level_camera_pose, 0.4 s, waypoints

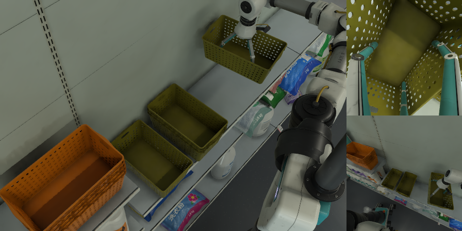R 305 1155 1098, 1 100 1, -56 1 -83, 175, tips 0 -91 201, 83 46 200, -83 46 200. Base. Camera 1443, 2 82 57, 100 -2 0
R576789524501600501444501417175t500500500i500500500m500500500 B500500500

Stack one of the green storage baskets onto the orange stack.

R561779507501600501453501412175t500474489i507519493m493519493 B500501500
